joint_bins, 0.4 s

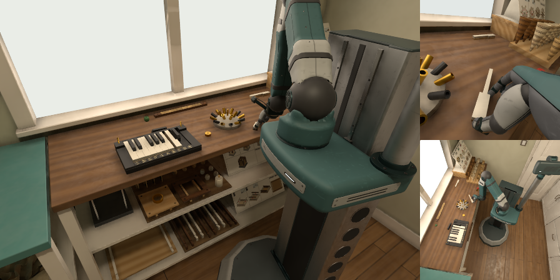R joints 108 42 139 -45 42, -42 -423 20, 31 -34 -89, -77 -64 -2, 31, tips 15 14 124, 15 77 126, 6 44 70. Torso joints 648. Base. Camera 466 478 574, -24 -81 -54, -96 29 0

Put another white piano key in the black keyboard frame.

126 97 139 147 129 44 128 128 128 128 128 128 128 128 126 128 128 128 128
